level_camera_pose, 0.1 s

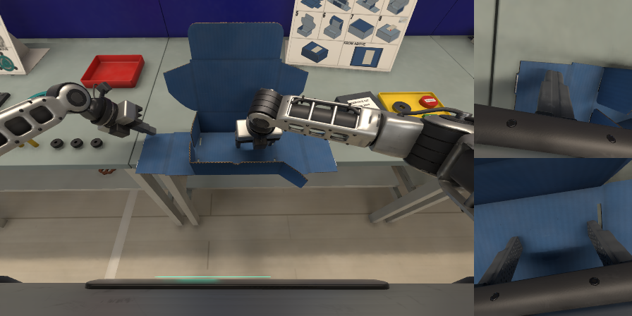R 51 488 368, -3 95 31, 100 0 10, 85. L -258 467 397, 46 84 29, 88 -48 -3, 0. Base. Head 0 57. Camera 505, 0 84 54, 100 0 0
R513622342497595531600500510085 L436617349546584529588452497000 B500500500 E500500

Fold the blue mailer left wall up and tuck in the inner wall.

R513625341497596529600500508085 L429617340554579530583444498000
